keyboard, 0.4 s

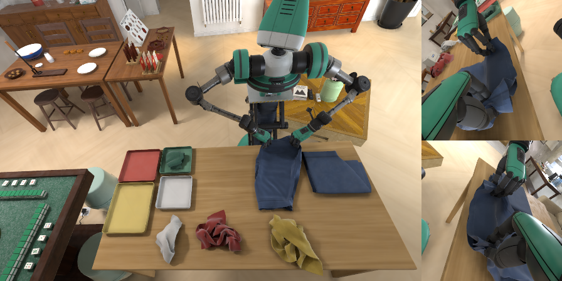R 230 1025 751, 8 100 -2, 96 -8 -28, 1, tips 14 39 124, 22 52 126, 3 58 125, -12 48 122, -28 49 109. L 412 1026 746, -7 100 -1, 96 7 26, 2, tips 14 -40 123, 16 -58 125, 4 -55 125, -13 -52 122, -27 -51 109. Base. Camera 1108, -7 79 61, 100 9 0

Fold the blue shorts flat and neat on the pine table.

R> a4 r38 s47 i2 e1 x1 L> a4 r38 s46 i1 q1 x2
